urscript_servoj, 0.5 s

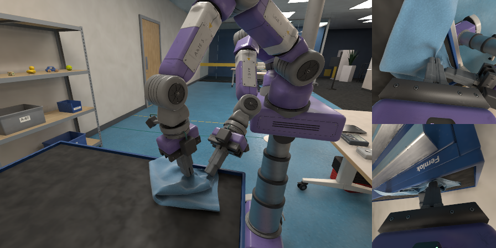R joints -59 87 15 80 -138 28 124, 253 463 981, 35 69 -64, -89 45 0, 0. L joints 24 42 -36 91 15 53 86, 312 491 990, -15 -21 -97, -54 -80 26, 2. Torso joints 373. Camera 192 892 1277, 28 -90 -35, -95 -30 0
servoj([-1.0333, 1.5105, 0.2688, 1.3963, -2.4109, 0.4810, 2.1707]) # right
rq_move(255) # right
servoj([0.4266, 0.7269, -0.6286, 1.5929, 0.2588, 0.9245, 1.4936]) # left
rq_move(250) # left
set_torso([0.373])

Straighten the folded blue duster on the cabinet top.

servoj([-1.0345, 1.5132, 0.2665, 1.3934, -2.4066, 0.4773, 2.1684]) # right
servoj([0.4238, 0.6909, -0.6517, 1.5161, 0.2350, 1.0338, 1.5012]) # left
rq_move(254) # left
